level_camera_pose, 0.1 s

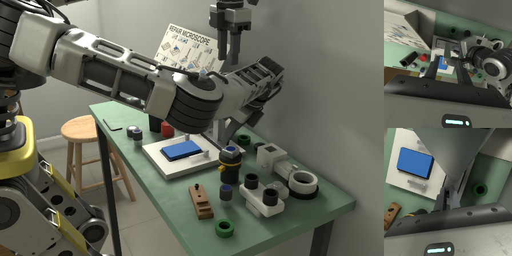R 88 431 816, -38 89 24, 53 0 85, 9. L 88 234 864, 0 100 0, 48 0 -88, 40. Base. Camera 484, 0 44 90, 100 1 0
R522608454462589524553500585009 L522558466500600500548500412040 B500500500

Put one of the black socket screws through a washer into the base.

R522609454462589524553500585000
